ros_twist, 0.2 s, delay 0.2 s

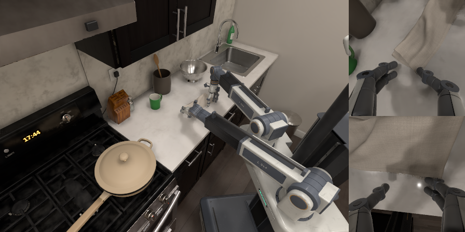R 192 -631 26, 2 22 -98, -72 -68 -17, 73, tips 0 -46 146, 12 45 147, -12 44 147. L 390 -533 27, 5 -71 -70, -88 31 -37, 39, tips 0 29 145, 12 -27 147, -12 -28 147. Camera 610 447 952, -9 -71 -69, -99 11 2

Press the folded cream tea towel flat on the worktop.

right_twist: {linear: {x: -0.001, y: -0.004, z: 0.045}, angular: {x: 0.00, y: 0.00, z: 0.00}}
right_gripper: {position: 0.077}
right_thumb: {thumb_x: 0.000, thumb_y: 0.000, thumb_z: 0.000}
right_index: {index_x: 0.000, index_y: 0.000, index_z: 0.000}
right_middle: {middle_x: 0.000, middle_y: 0.000, middle_z: 0.000}
left_twist: {linear: {x: -0.008, y: -0.008, z: 0.036}, angular: {x: 0.00, y: 0.00, z: 0.00}}
left_gripper: {position: 0.044}
left_thumb: {thumb_x: 0.000, thumb_y: 0.000, thumb_z: 0.000}
left_index: {index_x: 0.000, index_y: 0.000, index_z: 0.000}
left_middle: {middle_x: 0.000, middle_y: 0.000, middle_z: 0.000}
